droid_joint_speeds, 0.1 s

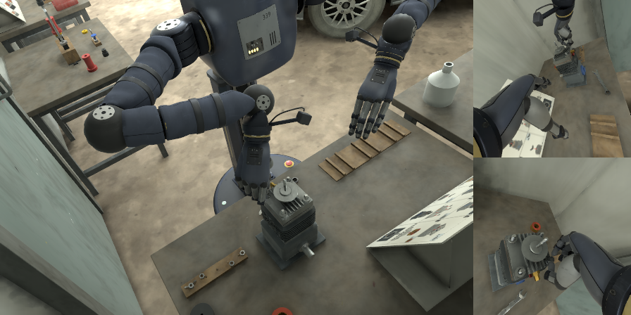R joints 95 51 -103 131 56 -102 124, 453 -235 208, 0 0 -100, 71 -71 0, 7, tips 18 32 105, 19 63 108, 7 45 71, -10 41 64, -21 41 57. L joints 84 57 -87 126 82 -43 9, 440 75 248, 3 -19 -98, -47 87 -18, 96, tips 15 14 122, 21 -109 123, 4 -109 124, -13 -109 121, -28 -107 100. Torso joints 699. Base. Camera 896 -456 894, -63 25 -74, 52 84 -16

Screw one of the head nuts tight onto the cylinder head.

[0.00, 0.00, 0.00, 0.00, 0.00, 0.00, 0.00, 0.96, -0.036, 0.012, 0.000, 0.027, -0.016, 0.000, 0.000, 0.000, 0.000, 0.000, 0.000, 0.000, 0.000, 0.000, 0.000, 0.00, 0.00, 0.00, 0.00, 0.00, 0.00, 0.00, 0.00, 0.000, 0.000, 0.000, 0.000, 0.000, 0.000, 0.000, 0.000, 0.000, 0.000, 0.000, 0.000, 0.000, 0.000, 0.000, 0.000, 0.000, 0.000, 0.00]
